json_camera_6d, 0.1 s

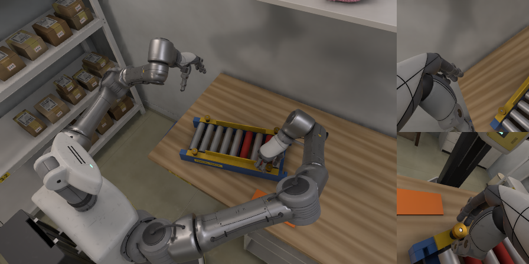R 286 137 1107, 13 59 80, -92 36 -12, 37, tips 14 24 134, 25 77 136, 7 77 135, -11 43 71. L -20 -209 1092, 12 58 80, -59 69 -41, 104, tips 9 10 133, 25 -112 135, 7 -113 135, -11 -113 131. Base. Camera 1103, -12 -58 -80
{"right": {"position": [0.286, 0.137, 1.107], "rotation": [0.361, 0.719, -0.594, -0.924, 0.364, -0.120], "gripper": 0.037, "thumb": [0.014, 0.024, 0.134], "index": [0.025, 0.077, 0.136], "middle": [0.007, 0.077, 0.135], "ring": [-0.011, 0.043, 0.071]}, "left": {"position": [-0.020, -0.209, 1.092], "rotation": [0.797, 0.427, -0.427, -0.592, 0.693, -0.412], "gripper": 0.104, "thumb": [0.009, 0.010, 0.133], "index": [0.025, -0.112, 0.135], "middle": [0.007, -0.113, 0.135], "ring": [-0.011, -0.113, 0.131]}, "base": [0.000, 0.000, 0.000]}

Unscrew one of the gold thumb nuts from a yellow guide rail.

{"right": {"position": [0.286, 0.138, 1.107], "rotation": [-0.081, 0.816, -0.573, -0.989, 0.003, 0.145], "gripper": 0.037, "thumb": [0.015, 0.024, 0.134], "index": [0.025, 0.077, 0.136], "middle": [0.007, 0.077, 0.135], "ring": [-0.011, 0.043, 0.071]}, "left": {"position": [-0.020, -0.209, 1.091], "rotation": [0.797, 0.427, -0.427, -0.592, 0.693, -0.411], "gripper": 0.104, "thumb": [0.009, 0.010, 0.133], "index": [0.025, -0.112, 0.135], "middle": [0.007, -0.113, 0.135], "ring": [-0.011, -0.113, 0.131]}, "base": [0.000, 0.000, 0.000]}
